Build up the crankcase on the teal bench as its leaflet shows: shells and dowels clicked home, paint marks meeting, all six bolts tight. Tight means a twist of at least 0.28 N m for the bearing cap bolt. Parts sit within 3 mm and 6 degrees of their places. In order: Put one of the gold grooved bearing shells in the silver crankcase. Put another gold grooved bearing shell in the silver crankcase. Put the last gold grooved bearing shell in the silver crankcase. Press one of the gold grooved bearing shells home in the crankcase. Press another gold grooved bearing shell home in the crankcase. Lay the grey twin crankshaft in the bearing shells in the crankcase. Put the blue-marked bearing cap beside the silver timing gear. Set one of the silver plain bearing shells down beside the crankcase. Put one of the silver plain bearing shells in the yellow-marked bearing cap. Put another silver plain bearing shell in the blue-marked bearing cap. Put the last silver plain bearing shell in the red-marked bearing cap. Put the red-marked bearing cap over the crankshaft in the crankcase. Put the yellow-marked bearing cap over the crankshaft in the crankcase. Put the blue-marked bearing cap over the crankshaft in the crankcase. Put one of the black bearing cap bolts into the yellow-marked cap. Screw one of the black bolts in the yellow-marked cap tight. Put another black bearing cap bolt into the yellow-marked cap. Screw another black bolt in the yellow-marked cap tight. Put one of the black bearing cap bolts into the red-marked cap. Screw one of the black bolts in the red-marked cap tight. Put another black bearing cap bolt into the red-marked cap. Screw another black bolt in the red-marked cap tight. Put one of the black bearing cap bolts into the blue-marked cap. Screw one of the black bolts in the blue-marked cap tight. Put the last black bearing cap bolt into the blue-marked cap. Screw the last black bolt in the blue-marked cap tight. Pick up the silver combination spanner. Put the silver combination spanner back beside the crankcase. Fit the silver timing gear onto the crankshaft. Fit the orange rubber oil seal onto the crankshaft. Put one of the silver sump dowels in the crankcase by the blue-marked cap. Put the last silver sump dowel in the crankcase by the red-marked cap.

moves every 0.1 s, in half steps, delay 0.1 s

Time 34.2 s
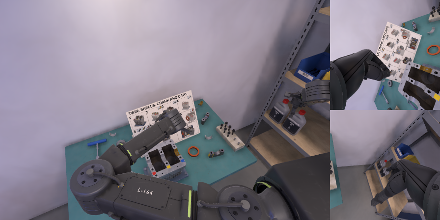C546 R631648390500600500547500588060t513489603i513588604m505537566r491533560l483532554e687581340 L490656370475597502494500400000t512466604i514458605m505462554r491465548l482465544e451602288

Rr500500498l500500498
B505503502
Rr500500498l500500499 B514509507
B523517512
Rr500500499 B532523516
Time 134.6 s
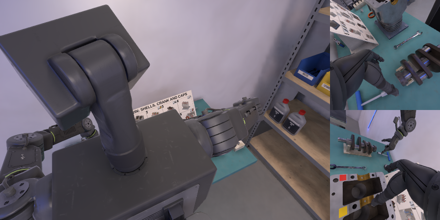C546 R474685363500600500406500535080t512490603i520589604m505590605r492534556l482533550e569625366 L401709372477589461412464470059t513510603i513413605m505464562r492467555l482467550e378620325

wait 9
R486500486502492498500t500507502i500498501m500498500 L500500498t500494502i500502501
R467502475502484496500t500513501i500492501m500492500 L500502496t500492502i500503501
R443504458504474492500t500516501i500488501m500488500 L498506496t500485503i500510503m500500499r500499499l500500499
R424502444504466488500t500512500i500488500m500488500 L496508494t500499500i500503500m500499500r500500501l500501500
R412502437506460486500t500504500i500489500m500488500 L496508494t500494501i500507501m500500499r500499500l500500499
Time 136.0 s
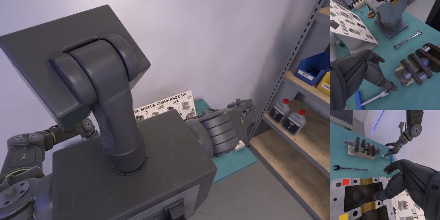C546 R469686359503600502403502526063t512504604i520579606m505580605r492534556l482533550e564628368 L401710372477589461412464470046t513500606i513419606m505464562r492466555l482467550e378620325

R406502433506456486500t500503500i500499500m500499500e371546540 L496508494t500505499i499497499m500500501r500500501l500500501
R404502431506456486500t500509500i500498500m500498500r500500498l500500498 L496508494
R404502431506456486500t500502500i500497500m500496500r499500500l500499500 L498508492i500496499
R406502431506456486500t500503500i500497500m500496500r500500499l500500499 L498508492
R406502433506456488500t500497500i500499500m500499500r500500501l500500501 L498508492
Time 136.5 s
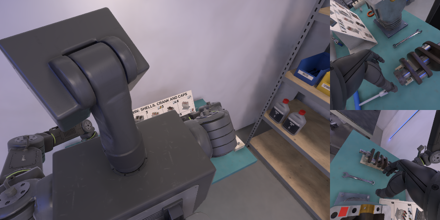C546 R449687346512599508401513496048t512511605i520571606m505572605r492534555l482533550e538638374 L400712371477589461412464470051t513504605i513418605m505464563r492466556l482467551e378622324

R406504431506456488500t500498500i500499500m500499500 L498508494
R406506429504458488500e354488498 L498508494
R410518425504462490500e356480492 L500508494
R414532425504470492500 L500508494
R424550422502480494500 L498508494
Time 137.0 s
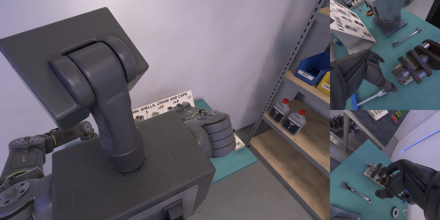C546 R430689332518597516408522467048t512509605i520570606m505570605r492534556l482533550e508639375 L399714370477589461412464470051t513504605i513417605m505463563r492466556l482467551e379623324

R432562422 L498508494
R440572424500496500500e438544422 L500508494
R446580430e461562405 L500508496
R462582447e489570402 L500508496
R479580467e511568412 L500506496
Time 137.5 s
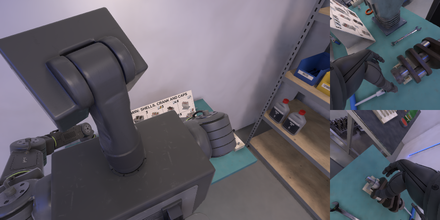C546 R416703317520596518411525461048t512509605i520570606m505570605r492534556l482533550e490645361 L399716370477589461412464470051t513504605i513417605m505463563r492466556l482467551e379624323

R496568486e524556431 L502504496
R506554498e529542449 L502502498
R508534504
hold
R506506502 L502498498500502500500
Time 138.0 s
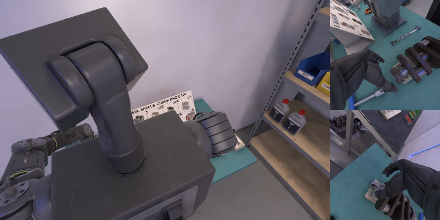C546 R414715314519597518411525461048t512509605i520570606m505570605r492534556l482533550e493655347 L398717369477589461412464470051t513504605i513417605m505463563r492466556l482467551e380625323

hold
hold
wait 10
R504500500 L502500498
R506506500 L500506496
R506510502 L500510494
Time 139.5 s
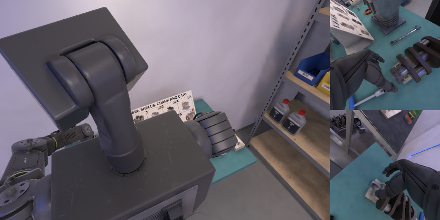C546 R415715315519597518411524461048t512509605i520570606m505570605r492534556l482533550e494656347 L398717369477589461411464471051t513504605i513417605m505463563r492466556l482467551e380625323

R506512502 L500512494
R504514502 L500510492
R506514500 L500512492
R506514500 L500512492
R506514502 L500512492
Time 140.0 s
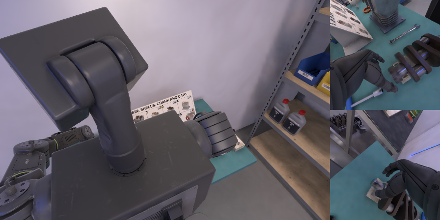C546 R416718315519597518411524461048t512509605i520570606m505570605r492534556l482533550e494656346 L398720368477589461411464471051t513504605i513417605m505463563r492466556l482467551e381627323

R506514502 L500510494
R506512502 L500510494
R506512502 L500512492
R506512502 L500512492
R506514502 L498512492
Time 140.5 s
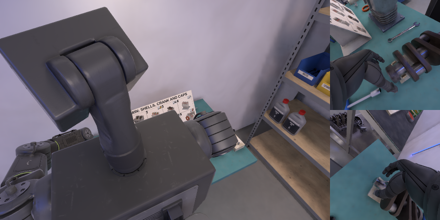C546 R416721316519597518411524461048t512509605i520570606m505570605r492534556l482533550e495657346 L397722367477589461411464471051t513504605i513417605m505463563r492466556l482467551e381629322

R506514502 L498512494
R506514502 L498512494
R506512502 L500512494
R504512502 L500512492
R504512502e506506492 L498512492
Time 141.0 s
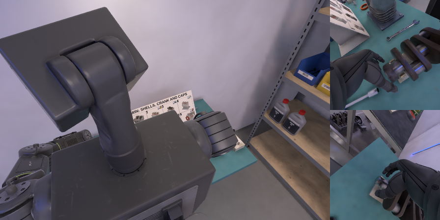C546 R417724316519597518411524461048t512509605i520570606m505570605r492534556l482533550e495657345 L396725366477589461411464471051t513504605i513417605m505463563r492466556l482467551e383631322

R504514502 L498510492
R504512502e508510486 L500510494
R506512502 L500508496
L500506496
R504504500
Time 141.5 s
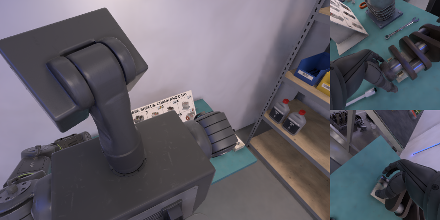C546 R417727317519597518411524461048t512509605i520570606m505570605r492534556l482533550e497659343 L395728365477589461411464471051t513504605i513417605m505463563r492466556l482467551e384633321

hold
hold
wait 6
Rt500504500i500496500m500495500 Lt500496500i500505500
Rt500505500
Ri500495500m500495500 Lt500496500i500505500
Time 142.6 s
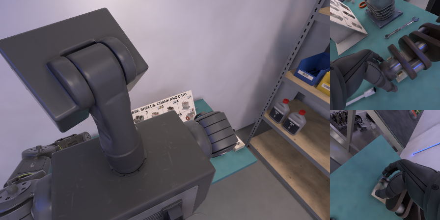C546 R417727317519597518411524461044t512511605i520568606m505568605r492534556l482533550e497659343 L395728364477589461411464471048t513502605i513420605m505463563r492466556l482467551e384633321

Rt500504500i500495500m500495500 Lt500497500i500505500
Rt500504500i500494500m500495500 Lt500496500i500505500
Rt500504500i500494500m500495500 Li500505500
Rt500504500i500494500m500495500 Lt500497500i500505500
Rt500504500i500494500m500495500 Lt500497500i500505500
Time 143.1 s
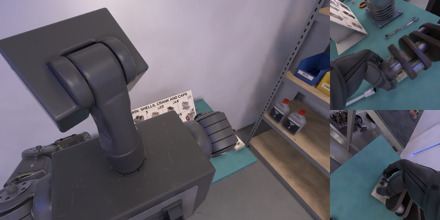C546 R417727317519597518411524461030t513517605i520559606m505560605r492534556l482533550e497659343 L395728364477589461411464471038t513497605i513428605m505463563r492466556l482467551e384633321

Rt500504500i500494500m500495500 Li500505500
Rt500505500i500494500m500495500 Lt500497500i500505500
Rt500505500m500494500 Lt500497500i500505500
Rt500505500i500499499m500500499 Lt500497500i500505500
Rt500505500 Lt500497500l500500499
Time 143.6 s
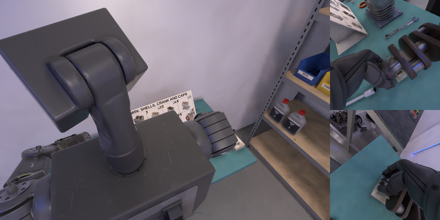C546 R417727317519597518411524461018t513523605i520553606m505554606r492534556l482533550e497659343 L395728364477589461411464471032t513493605i513434605m505463563r492466556l482467551e384633321

Rt501510497i499492498m500493497r500500499l500500499 Lt501482498i502518496m500500498r500500498l500500498
Rt502522491i498484495m500485494r500500497l500500498 Lt502468494i504530490m500500497
Rt504532484i497478492m499479491l501500498 Lt503463490i505535486r500500497l501500498
Rt504532483i496480491l501500498 Lt502462489i504536485m500500497l501500498
R502492496500498502500m497482491r500500498l501500498 Lt502463489i504537485r500500498
